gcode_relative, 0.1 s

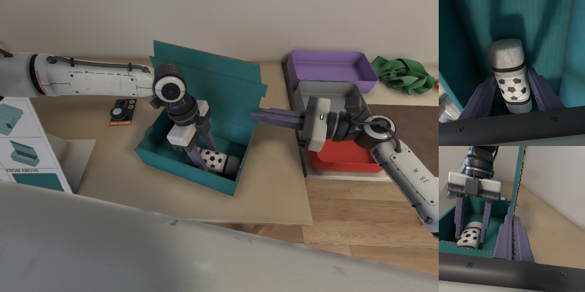R 491 -6 154, 16 97 -17, 99 -15 2, 2. L 402 105 32, -7 -27 -96, 99 -16 -3, 58. Base. Head 12 58. Camera 137 14 543, 52 11 -85, 21 -98 0

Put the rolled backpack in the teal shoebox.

T1 G91 G1 X0.0 Y0.0 Z0.0 A0.0 B0.0 C0.0 S0.1
T2 G91 G1 X0.0 Y0.0 Z0.0 A0.0 B0.0 C0.0 S73.3
